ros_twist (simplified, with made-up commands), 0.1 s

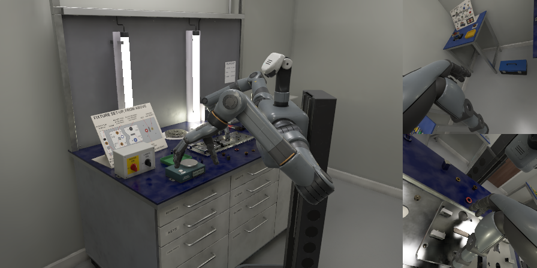R 272 -577 58, 2 2 -100, -56 83 1, 96, tips 17 -12 122, 29 106 123, 6 104 124, -13 40 67. L 405 451 326, 0 0 -100, -100 0 0, 96, tips 17 13 122, 29 -106 123, 6 -107 125, -18 -107 121. Base. Camera 380 1399 733, 1 -95 -32, -100 -1 0

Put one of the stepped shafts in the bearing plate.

right_twist: {linear: {x: 0.000, y: 0.000, z: 0.000}, angular: {x: 0.00, y: 0.00, z: 0.00}}
right_gripper: {position: 0.096}
right_thumb: {thumb_x: 0.000, thumb_y: 0.000, thumb_z: 0.000}
right_index: {index_x: 0.000, index_y: 0.000, index_z: 0.000}
right_middle: {middle_x: 0.000, middle_y: 0.000, middle_z: 0.000}
right_ring: {ring_x: 0.000, ring_y: 0.000, ring_z: 0.000}
left_twist: {linear: {x: 0.000, y: 0.000, z: 0.000}, angular: {x: 0.00, y: 0.00, z: 0.00}}
left_gripper: {position: 0.096}
left_thumb: {thumb_x: 0.000, thumb_y: 0.000, thumb_z: 0.000}
left_index: {index_x: 0.000, index_y: 0.000, index_z: 0.000}
left_middle: {middle_x: 0.000, middle_y: 0.000, middle_z: 0.000}
left_ring: {ring_x: 0.000, ring_y: 0.000, ring_z: 0.000}
cmd_vel: {linear: {x: 0.000, y: 0.000}, angular: {z: 0.00}}
